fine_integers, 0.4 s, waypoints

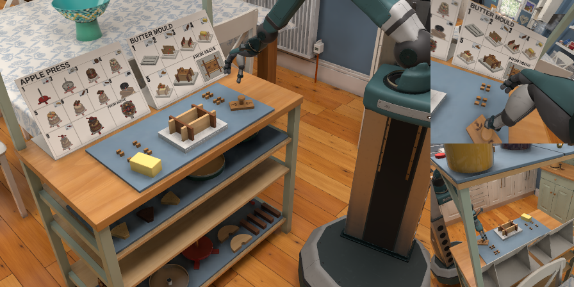R 19 -633 136, 27 -15 -95, -48 -87 0, 75, tips 15 1 124, 21 91 126, 4 92 125. Base. Camera 1375 189 961, -67 -46 -59, -54 84 -4
1861,-63328,13620,29323,-7577,4679,7503,1509,142,12443,2098,9116,12564,359,9174,12542,0,0,0

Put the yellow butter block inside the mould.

1809,-63364,13603,29317,-7605,4652,7520,1516,152,12446,2096,9093,12574,363,9194,12544,8313,-468,-1198
